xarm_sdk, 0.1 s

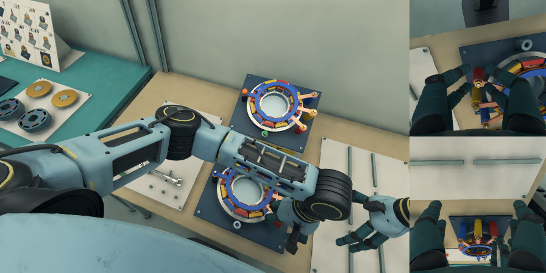R 351 -291 987, 0 26 -97, -100 1 0, 112, tips 19 -66 132, 19 66 131, -19 66 131, -19 -66 131. L 276 -135 973, -9 2 -100, 18 98 0, 22, tips 19 19 131, 19 -19 131, -19 -19 131, -19 19 131. Base. Camera 119 24 1531, 51 21 -83, 38 -93 0
right.set_servo_cartesian([351.0, -290.6, 986.8, 179.9, 14.9, -90.6])
right.set_gripper_position(850)
right.move_thumb(18.9, -66.4, 131.5)
right.move_index(18.6, 65.7, 131.4)
right.move_middle(-18.6, 65.7, 131.4)
right.move_ring(-18.6, -65.9, 131.1)
left.set_servo_cartesian([275.8, -135.4, 973.5, 179.8, -5.1, 169.7])
left.set_gripper_position(166)
left.move_thumb(18.5, 19.0, 130.7)
left.move_index(18.6, -19.0, 131.2)
left.move_middle(-18.6, -19.0, 131.2)
left.move_ring(-18.6, 19.1, 131.2)
base.move(0.0, 0.0, 0.0)

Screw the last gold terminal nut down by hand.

right.set_servo_cartesian([351.0, -290.5, 986.9, 179.9, 14.8, -90.6])
right.move_thumb(19.0, -66.3, 131.6)
right.move_index(18.6, 65.6, 131.5)
right.move_middle(-18.6, 65.6, 131.5)
right.move_ring(-18.6, -66.6, 131.2)
left.set_servo_cartesian([277.5, -146.5, 973.9, 179.7, -5.1, 206.7])
left.set_gripper_position(168)
left.move_index(18.6, -18.6, 130.9)
left.move_middle(-18.6, -19.2, 131.6)
left.move_ring(-18.6, 19.9, 131.3)
base.move(0.2, 0.1, 0.0)
